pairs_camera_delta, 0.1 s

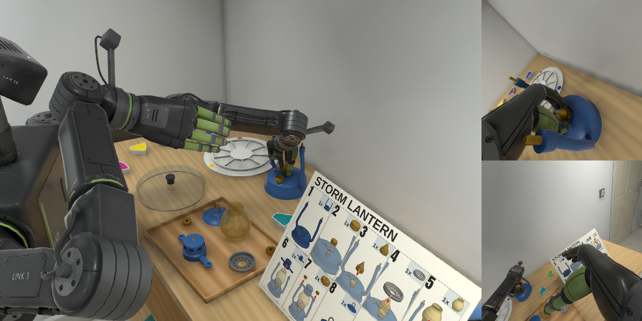R -83 -68 905, 30 11 95, 94 15 -32, 96, tips 15 -12 123, 21 106 124, 4 106 125, -13 107 122, -28 104 102. L 134 23 1483, 3 85 53, 20 52 -83, 23, tips 15 -28 124, 23 -67 125, 5 -66 124, -10 -43 56, -22 -42 51. Base. Camera 870, -2 -85 -53

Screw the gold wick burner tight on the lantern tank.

R: position x=+1 y=+0 z=+1 rotation rx=-0.1 ry=+0.0 rz=+0.1 | L: position x=+0 y=+4 z=+2 rotation rx=-0.2 ry=+3.2 rz=+2.5 grip=-14 thumb thumb_x=+3 thumb_y=-31 thumb_z=-13 index index_x=-2 index_y=+16 index_z=-5 middle middle_x=+0 middle_y=+13 middle_z=-5 ring ring_x=+0 ring_y=+0 ring_z=+0 little little_x=+1 little_y=+0 little_z=+0 | base forward=+0 left=+0 turn_left=+0.0
